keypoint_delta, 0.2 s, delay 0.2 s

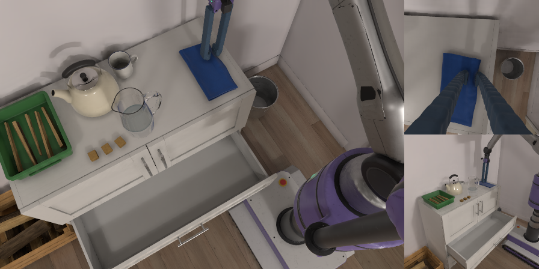R 45 1140 829, -9 100 -5, 88 10 47, 23. Camera 2021, 1 93 37, 100 -1 0

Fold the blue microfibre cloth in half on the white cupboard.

R498500500504501501492500494
